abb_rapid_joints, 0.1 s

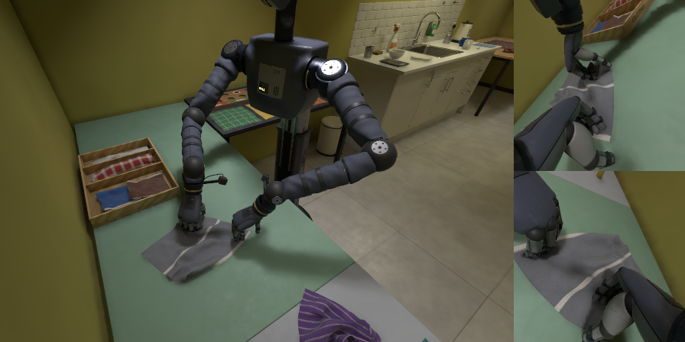R joints 51 5 -67 64 38 -65 25, 578 40 15, -20 -11 -97, 85 48 -23, 44, tips 13 -5 124, 21 53 124, 4 54 125, -13 57 122, -28 77 110. L joints 57 53 -89 98 64 -33 6, 499 188 15, -6 1 -100, -70 71 5, 36, tips 14 -3 124, 21 -55 125, 4 -54 124, -12 -56 122, -28 -76 109. Torso joints 757. Base. Camera 930 568 732, -63 -48 -61, -62 78 2
T_ROB_R: MoveAbsJ [51.4,4.9,-67.3,63.7,38.1,-65.3,24.8], vmax, fine, tool0;
T_ROB_R: g_MoveTo 43.6;
T_ROB_R: Set_thumb [12.7,-4.9,124.3];
T_ROB_R: Set_index [20.8,53.0,124.4];
T_ROB_R: Set_middle [3.7,54.5,124.8];
T_ROB_R: Set_ring [-12.7,56.6,121.6];
T_ROB_R: Set_little [-27.5,76.9,109.7];
T_ROB_L: MoveAbsJ [56.7,52.7,-89.2,97.5,64.2,-33.5,5.8], vmax, fine, tool0;
T_ROB_L: g_MoveTo 35.9;
T_ROB_L: Set_thumb [13.8,-3.4,124.1];
T_ROB_L: Set_index [20.6,-54.5,124.9];
T_ROB_L: Set_middle [4.0,-54.1,124.5];
T_ROB_L: Set_ring [-12.4,-56.0,122.0];
T_ROB_L: Set_little [-27.6,-76.3,109.4];
Set_torso [756.5];
Set_base [0.0,0.0,0.0];

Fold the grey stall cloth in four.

T_ROB_R: MoveAbsJ [51.5,4.4,-67.2,62.5,38.1,-64.7,24.5], vmax, fine, tool0;
T_ROB_R: g_MoveTo 46.1;
T_ROB_R: Set_thumb [12.7,-5.0,124.2];
T_ROB_R: Set_index [20.7,56.0,125.2];
T_ROB_R: Set_middle [4.4,56.3,125.3];
T_ROB_R: Set_ring [-12.3,57.0,122.1];
T_ROB_R: Set_little [-27.8,77.5,109.7];
T_ROB_L: MoveAbsJ [56.5,52.6,-89.4,97.0,64.5,-33.4,5.4], vmax, fine, tool0;
T_ROB_L: g_MoveTo 37.3;
T_ROB_L: Set_thumb [13.7,-3.3,124.1];
T_ROB_L: Set_index [20.7,-55.5,125.0];
T_ROB_L: Set_middle [4.2,-55.6,125.0];
T_ROB_L: Set_ring [-12.5,-56.1,122.0];
T_ROB_L: Set_little [-27.4,-76.1,109.4];
Set_base [0.1,0.0,0.0];
